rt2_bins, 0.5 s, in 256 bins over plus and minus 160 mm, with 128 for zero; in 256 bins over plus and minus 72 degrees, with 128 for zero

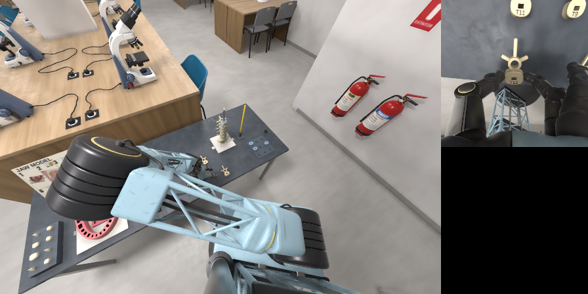R 311 401 76, 2 -2 -100, 68 -73 3, 35, tips 0 -31 175, 30 108 169, 0 27 178, -30 108 169. Camera 9 215 998, 54 9 -84, 16 -99 0

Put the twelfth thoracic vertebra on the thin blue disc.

0 128 127 134 128 128 128 221 128 128 128 128 121 132 128 128 128 128 119 132
